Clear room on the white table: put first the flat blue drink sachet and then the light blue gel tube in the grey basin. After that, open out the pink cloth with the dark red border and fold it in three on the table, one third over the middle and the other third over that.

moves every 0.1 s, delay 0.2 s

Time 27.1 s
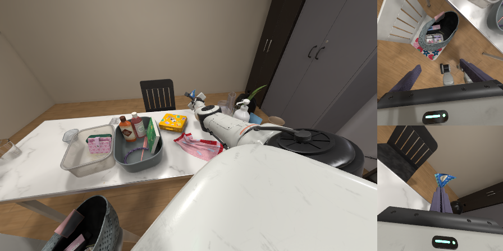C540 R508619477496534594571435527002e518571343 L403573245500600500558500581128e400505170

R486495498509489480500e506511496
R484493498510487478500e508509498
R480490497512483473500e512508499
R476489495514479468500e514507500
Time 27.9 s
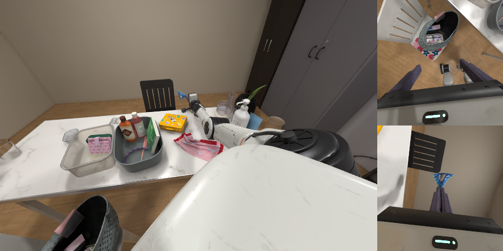C540 R490612474466511593485401506002e525581340 L403573245500600500558500581128e400505170

R474489486513479465500e519500502
R474489484513480465500
R475489482514479466500
R475489479514478466500
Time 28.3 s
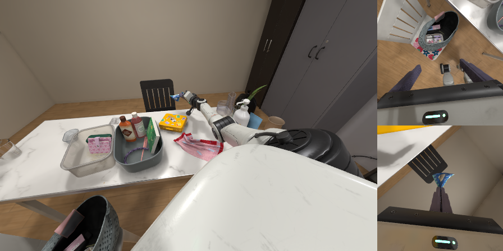C540 R480608469447516583444420480002e532582341 L403573245500600500558500581128e400505170

R476488477514479467500
R477488475514479467500
R478488473515478468500
R478488471515478469500
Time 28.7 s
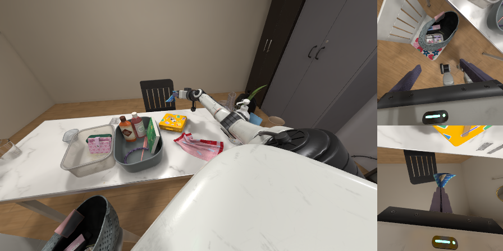C540 R468603458434533568424472441002e540579343 L403573245500600500558500581128e400505170

R479488469514478470500
R480488467514478471500
R480489464514478472500e505484506
R481490462513478473500
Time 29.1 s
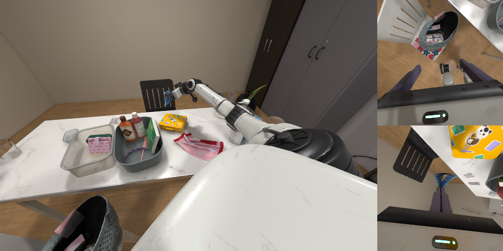C540 R459597445434551556447521418002e545573345 L403573245500600500558500581128e400505170

R482491461513477474500
R482492459513477474500
R483494457512477475500
R484495455512477476500
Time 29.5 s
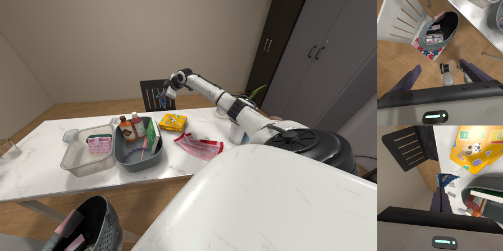C540 R452594430440564548486551415002e546567348 L403573245500600500558500581128e400505170

R484497454512476477500
R484499453511476477500
R486501452510475477500e484491503
R487503451510475477500
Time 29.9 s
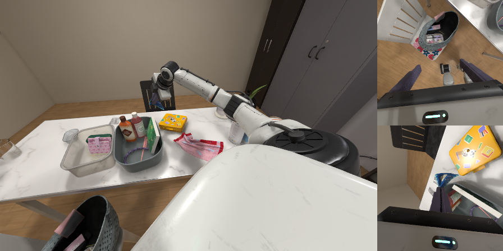C540 R444591408452577542542563435002e543563349 L403573245500600500558500581128e400505170

R489504451509474478500
R490507451508474478500
R491509452508473479500e479494500
R492512453508473479500e479492500
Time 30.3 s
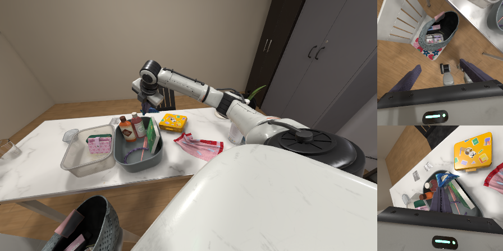C540 R439593386464585539582549469002e535561350 L403573245500600500558500581128e400505170

R493515453507473479500
R494517454506472480500
R496519455506471480500
R497516462505476483500
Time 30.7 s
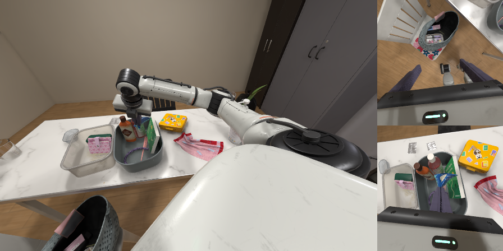C540 R436598367475589538597524507002e525558349 L403573245500600500558500581128e400505170

R498508480502488491500
R500502495500497497500
hold
hold
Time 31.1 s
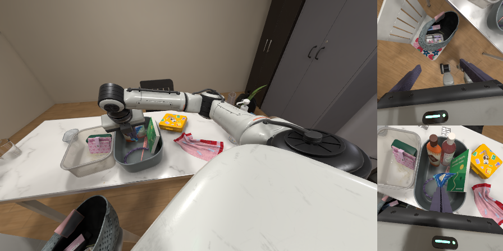C539 R435604352484591538592500540002e517559347 L403573245500600500558500581128e400505170

hold
hold
hold
hold
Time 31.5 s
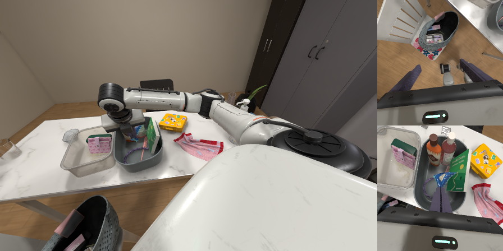C540 R435604352484591538592500540002e517559347 L403573245500600500558500581128e400505170

hold
hold
hold
hold
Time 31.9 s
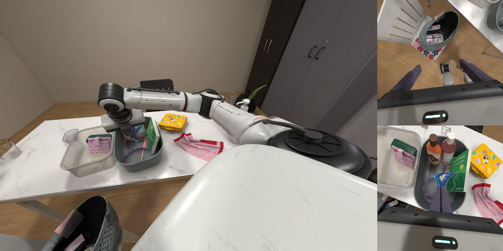C540 R435604352484591538592500540002e517559347 L403573245500600500558500581128e400505170

hold
hold
hold
hold
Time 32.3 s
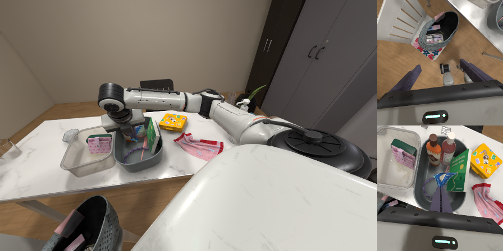C540 R435604352484591538592500540002e517559347 L403573245500600500558500581128e400505170

hold
hold
hold
hold
